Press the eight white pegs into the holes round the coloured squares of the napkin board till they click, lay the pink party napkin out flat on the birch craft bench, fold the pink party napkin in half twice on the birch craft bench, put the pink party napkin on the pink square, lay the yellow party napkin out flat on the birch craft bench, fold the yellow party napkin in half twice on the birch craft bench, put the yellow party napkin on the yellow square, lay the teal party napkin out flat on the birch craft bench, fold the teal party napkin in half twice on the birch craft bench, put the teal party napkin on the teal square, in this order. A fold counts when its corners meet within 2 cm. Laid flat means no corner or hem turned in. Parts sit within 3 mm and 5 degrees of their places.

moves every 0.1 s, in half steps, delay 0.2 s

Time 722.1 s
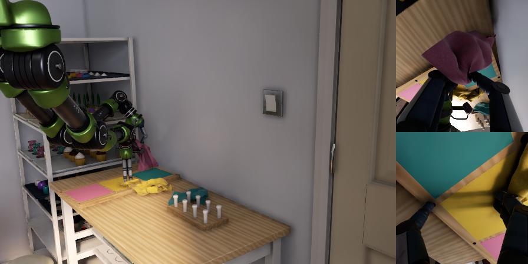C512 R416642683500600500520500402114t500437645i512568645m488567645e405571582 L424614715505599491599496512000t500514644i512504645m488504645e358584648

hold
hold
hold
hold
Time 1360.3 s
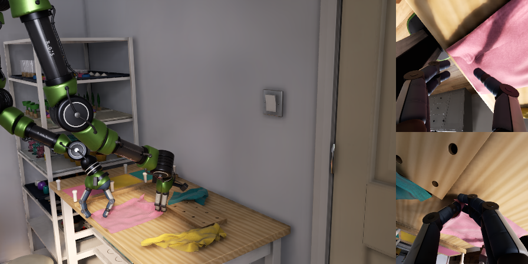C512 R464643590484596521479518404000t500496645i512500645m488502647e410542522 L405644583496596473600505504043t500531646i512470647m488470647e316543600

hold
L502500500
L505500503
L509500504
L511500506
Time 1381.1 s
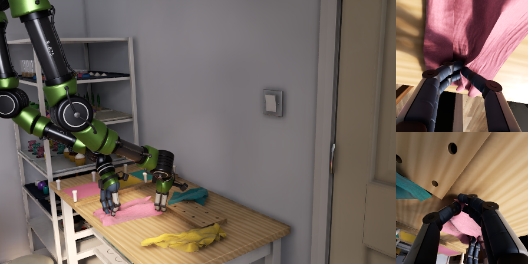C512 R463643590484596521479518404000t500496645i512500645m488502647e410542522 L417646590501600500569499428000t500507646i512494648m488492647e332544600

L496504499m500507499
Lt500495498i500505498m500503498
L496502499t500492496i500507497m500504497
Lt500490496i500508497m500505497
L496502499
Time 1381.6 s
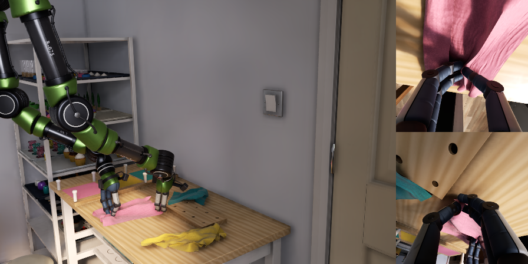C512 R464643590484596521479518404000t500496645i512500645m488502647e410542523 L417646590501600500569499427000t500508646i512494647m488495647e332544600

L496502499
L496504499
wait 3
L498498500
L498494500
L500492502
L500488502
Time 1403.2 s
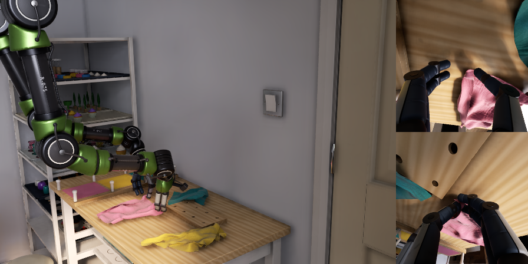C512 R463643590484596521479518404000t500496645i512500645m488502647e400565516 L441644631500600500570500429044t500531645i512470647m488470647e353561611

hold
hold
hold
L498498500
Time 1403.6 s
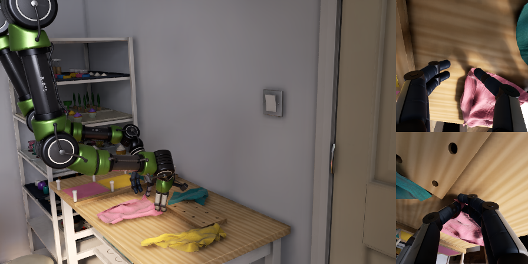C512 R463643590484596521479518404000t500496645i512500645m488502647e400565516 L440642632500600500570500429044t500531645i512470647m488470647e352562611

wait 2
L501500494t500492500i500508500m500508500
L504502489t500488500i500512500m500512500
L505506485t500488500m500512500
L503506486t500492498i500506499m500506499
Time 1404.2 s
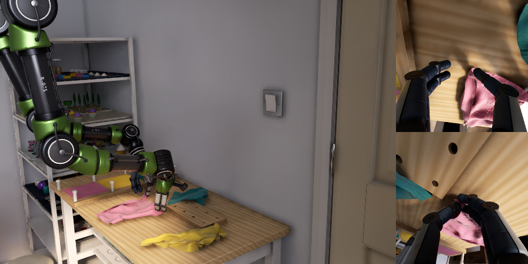C512 R463643590485596521479518404000t500496645i512500645m488502647e400565516 L440642632500600500570500429037t500528645i512473647m488473647e352562611

Lt500498500i500503500m500503500
L499502496t500492497i500506498m500506498
Lt500483493i500514495m500514495
Lt500497499i500503499m500503499
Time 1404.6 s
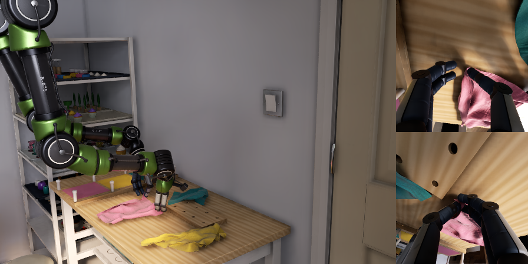C512 R463643590484596521479518404000t500496645i512500645m488502647e400565516 L441643630500600500570500429019t500518645i512482646m488482646e352561611

Lt500506503i500496502m500497502
hold
Li500495502m500495502
hold
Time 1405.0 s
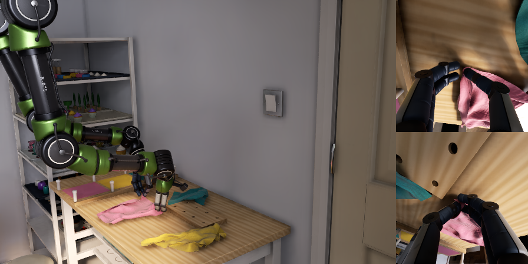C512 R463643590484596521479518404000t500496645i512500645m488502647e400565516 L441644630500600500570500429011t500514644i512486645m488486645e352561610

hold
L501502496
L502504492
L502508490
L500508490
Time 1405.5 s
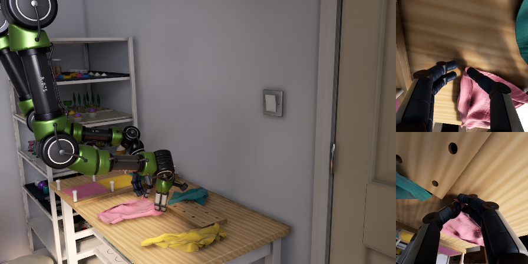C512 R463643590485596521479518404000t500496645i512500645m488502647e400565516 L441644630500600500570500429017t500518645i512483646m488483647e352561611

hold
hold
hold
hold
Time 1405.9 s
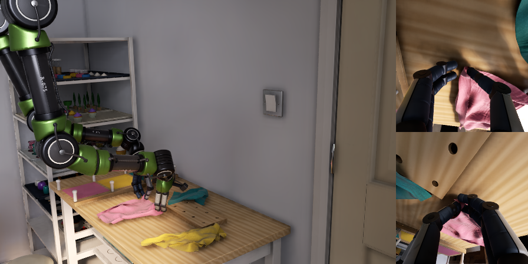C512 R463643590484596521479518404000t500496645i512500645m488502647e400565516 L441645629500600500570500429017t500518645i512483646m488483647e353561610

Lt500495500i500505500m500505500
hold
Lt500495500i500505500m500505500
Lt500495500i500505500m500505500
Lt500495500i500505500m500505500
Lt500495500i500505500m500505500
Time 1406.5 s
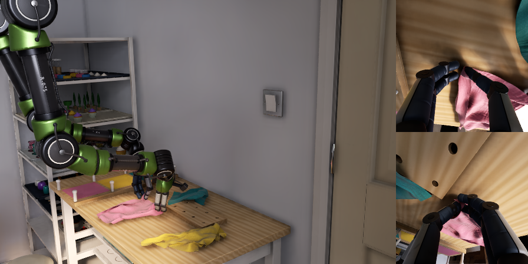C512 R463643590484596521479518404000t500496645i512500645m488502647e400565516 L441645629500600500570500429009t500513645i512487647m488487647e353561610

Lt500495500i500505500m500506500
Lt500495500i500505500m500506500
Lt500495500i500505500m500506500
Lt500494499i500506499m500507499
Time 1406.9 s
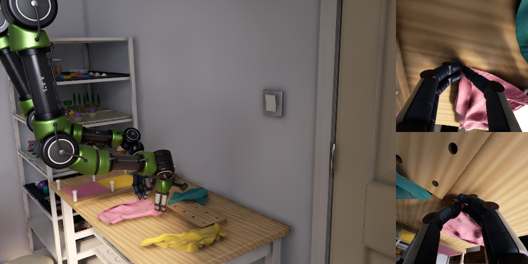C512 R463643590484596521479518404000t500496645i512500645m488502647e400565516 L441645629500600500570500429000t500508646i512492647m488492647e353561610

Lt500492496i500507497m500507497
Lt500479488i500517491m500518491
Lt500468478i500526485m500527484
Lt500466476i500525484m500529482
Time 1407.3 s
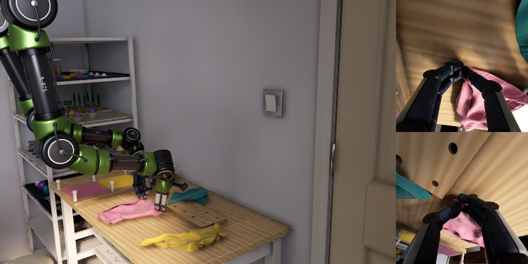C512 R463643590485596521479518404000t500496645i512500645m488502647e400565516 L441645629500600500570500429000t500507647i512494648m488494648e353561610

Lt500468477i500522486
Lt500469478
Li500520487
hold
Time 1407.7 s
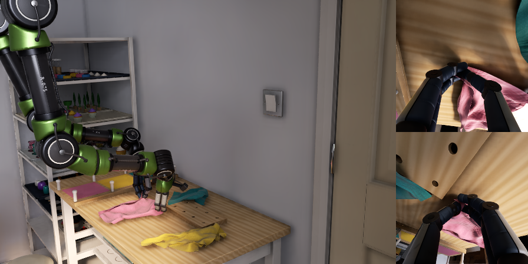C512 R463643590484596521479518404000t500496645i512500645m488502647e400565516 L441645629500600500570500429000t500503644i512502644m488494648e353561610

hold
hold
hold
hold
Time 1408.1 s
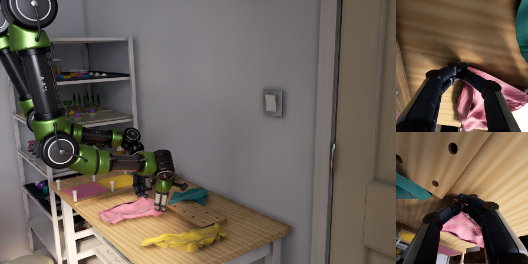C512 R463643590485596521479518404000t500496645i512500645m488502647e400565516 L441645629500600500570500429000t500502644i512502644m488495648e353561610

hold
hold
Lt500471479
hold
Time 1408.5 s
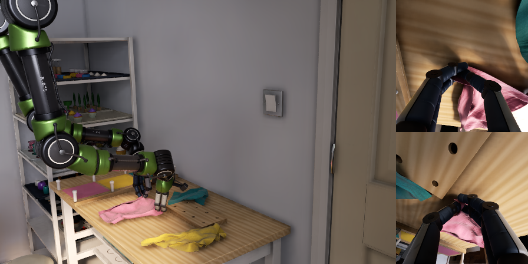C512 R463643590484596521479518404000t500496645i512500645m488502647e400565516 L441645629500600500570500429000t500502644i512502644m488495648e353561610

hold
hold
Li500519488
hold
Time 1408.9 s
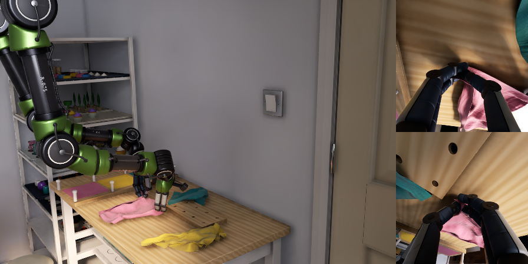C512 R463643590484596521479518404000t500496645i512500645m488502647e400565516 L441645629500600500570500429000t500502644i512502644m488495647e353561610

hold
hold
hold
hold
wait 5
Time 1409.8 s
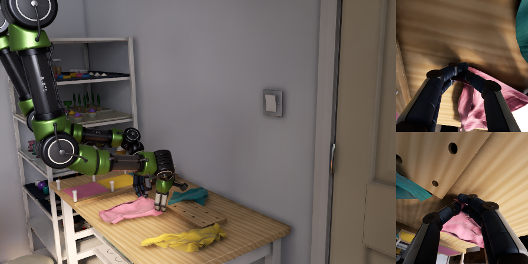C512 R463643590484596521479518404000t500496645i512500645m488502647e400565516 L441645629500600500570500429000t500502644i512503643m488495647e353561610

hold
hold
hold
hold
hold
Lm500529483
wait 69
R495490497 L493488503497504495500
R493478496 L487476504496508491500
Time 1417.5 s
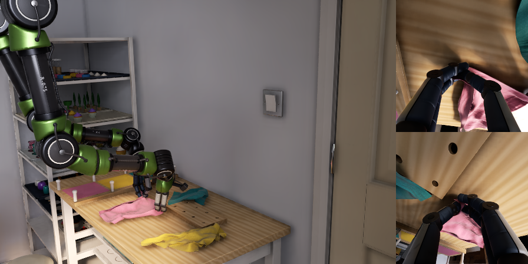C512 R463643590484596521479518404000t500496645i512500645m488502647e400565516 L441645629500600500570500429000t500501643i512503643m488495647e353561610

R489464494 L478464506493514484500
R487456493 L473454505489518482500
R483452493 L469450502488518479500
R482450490 L468448498489518482500
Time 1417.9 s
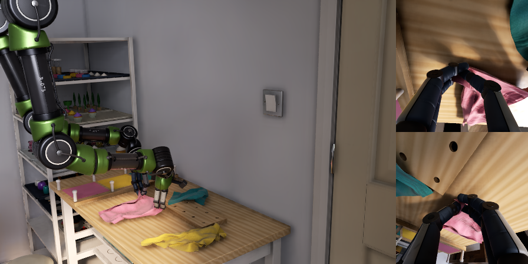C512 R463639589485596521479518404000t500496645i512500645m488502647e398566515 L439641629506600497566494425000t500501643i512503643m488495647e350562610

R478452487 L467450491491518484500
R479452484 L466452487495518485500
R477454481 L465454483496516487500
R476454479 L463454480496516487500
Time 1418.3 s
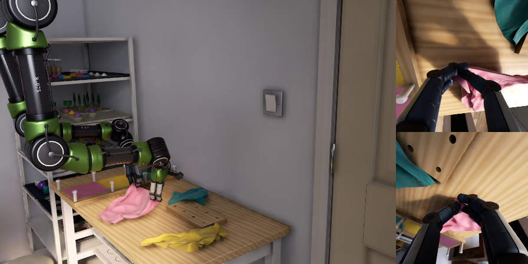C512 R460631588485597521479518404000t500496645i512500645m488502647e394566512 L434633629516598490557483420000t500501643i512504643m488495647e342564608

R475454481 L463454480498516489500
R473454480 L463454480498516489500
R473454480 L465454481498514489500
R471454480 L467454481496514489500
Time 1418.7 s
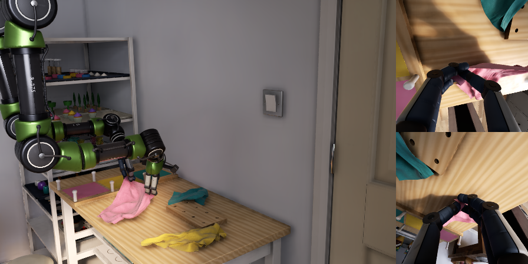C512 R456624585485597521479518404000t500496645i512500645m488502647e389566509 L429625625522597487547478415000t500501643i512504643m488495647e335565604

R474454478 L465456479496514489500
R474456478 L467456479496514487500
R474456478 L466456477498516487500
R471456480 L467454479498516487500
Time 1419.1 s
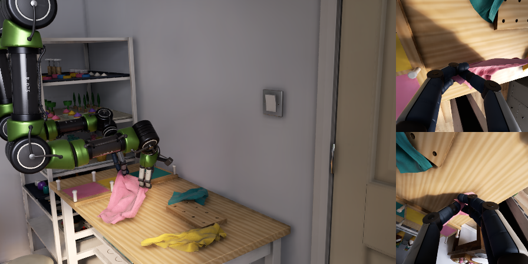C512 R451616581485596521479518404000t500496645i512500645m488502647e384565506 L423618622527595483539473412000t500501643i512504643m488495647e329566601

R471454480 L467454479498516489500
R473456480 L467456481496514489500
R477462483 L471462482498512491500
R482470486 L476468485497510493500
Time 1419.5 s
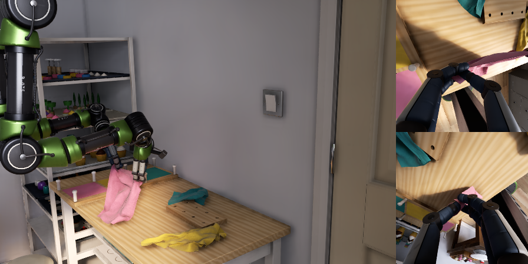C512 R447609578485597521479518404000t500496645i512500645m488502647e380564503 L418610618533592480529470409000t500501643i512504643m488495647e324566598

R487482491 L484480491499506496500
Lt500472480
hold
R498498498
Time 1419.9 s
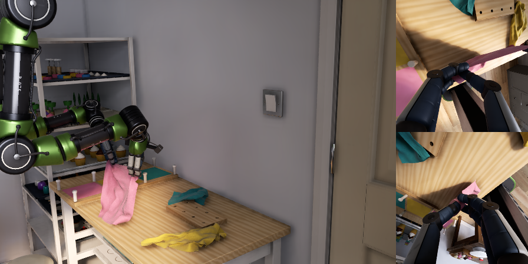C512 R444604576485596521479518404000t500496645i512500645m488502647e377564501 L415605616535591477523468408000t500501643i512504643m488495647e321565596

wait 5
R500494498 L498496498
R500484498e502484500 L498484498e500484500
R500466498e502466500 L498466500e500466500
R498448500e502452500 L498448500e500452500
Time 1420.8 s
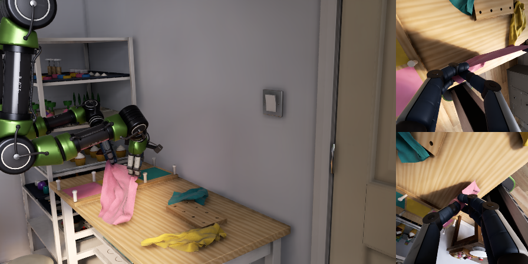C512 R444604576485596521479518404000t500496645i512500645m488502647e377564501 L415605616535591477523468408000t500501643i512504643m488495647e321565595

R498434500e502448500 L498434500e502448500
R498436498e502448500 L498436500e500448500
R498440498e502448500 L498440500e500448500
R498446498e502448500 L498448500e500448500
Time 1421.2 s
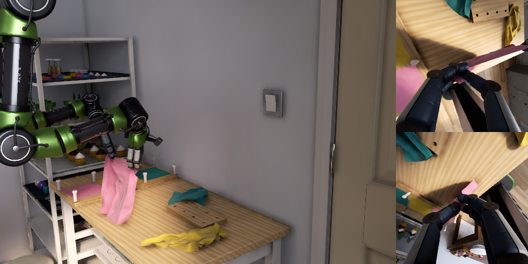C512 R444597576485596521479518404000t500496645i512500645m488502647e377557501 L415598616535591477523468408000t500501643i512504643m488495647e321559595

R498448498e502448500 L498448500e500448500
R498450498e500448500 L498450500e500448500
R498458498e500448500 L498456500e498448500
R498472500e500458500 Le498458500
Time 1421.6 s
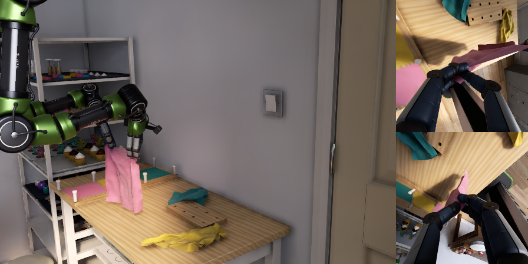C512 R444587576485597521479518404000t500496645i512500645m488502647e377549501 L415588616535591477523468408000t500501643i512504643m488495647e321550596

hold
L496496497
hold
hold
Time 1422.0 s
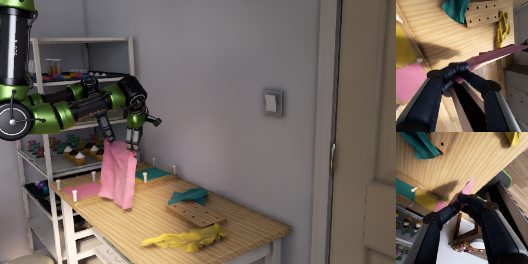C512 R444582576484596521479518404000t500496645i512500645m488502647e377541501 L415583616535591477523468408000t500501643i512504643m488495647e321543596

hold
hold
L498498500
hold
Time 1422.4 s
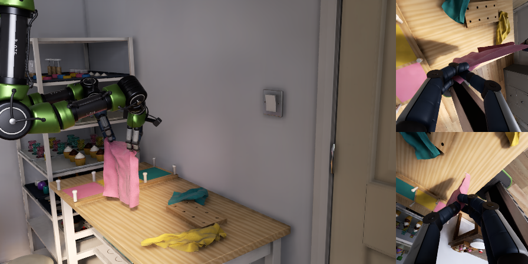C512 R444582576485596521479518404000t500496645i512500645m488502647e377541501 L415583616535591477523468408000t500501643i512504643m488495647e321543595

R498498498
hold
hold
hold
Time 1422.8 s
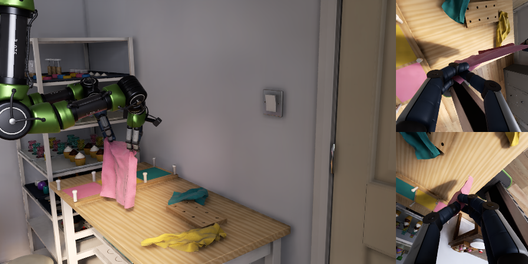C512 R444582576485596521479518404000t500496645i512500645m488502647e377541501 L415583616535591477523468408000t500501643i512504643m488495647e321543595

hold
hold
hold
hold
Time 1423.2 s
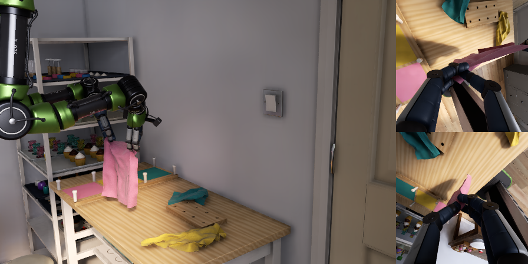C512 R444582576485596521479518404000t500496645i512500645m488502647e377541501 L415583616535591477523468408000t500501643i512504643m488495647e321543595

hold
hold
hold
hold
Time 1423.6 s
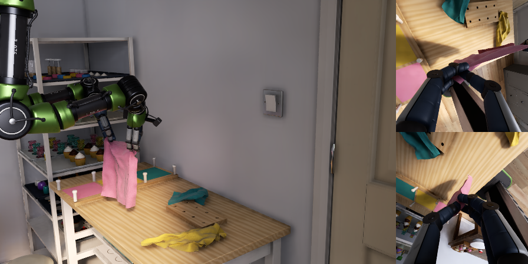C512 R444582576485596521479518404000t500496645i512500645m488502647e377541501 L415583616535591477523468408000t500501643i512504643m488495647e321543595

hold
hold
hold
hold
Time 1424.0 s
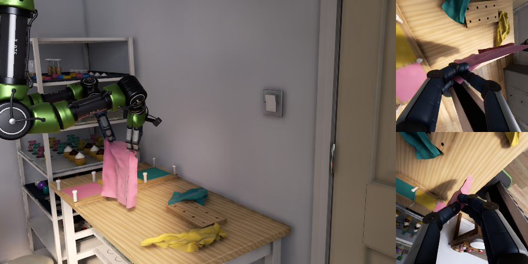C512 R444582576485596521479518404000t500496645i512500645m488502647e377541501 L415583616535591477523468408000t500501643i512504643m488495647e321543595

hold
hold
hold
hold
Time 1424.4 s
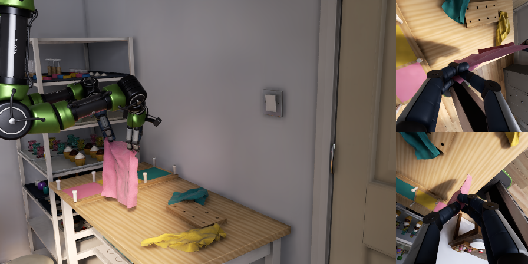C512 R444582576485596521479518404000t500496645i512500645m488502647e377541501 L415583616535591477523468408000t500501643i512504643m488495647e321543595

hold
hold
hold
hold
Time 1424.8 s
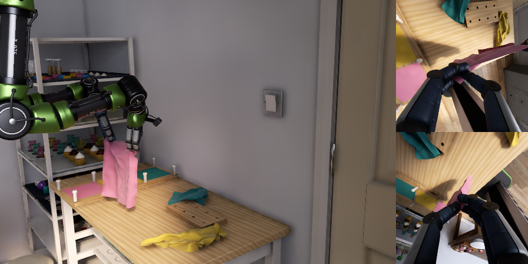C512 R444582576485596521479518404000t500496645i512500645m488502647e377541501 L415583616535591477523468408000t500501643i512504643m488495647e321543595

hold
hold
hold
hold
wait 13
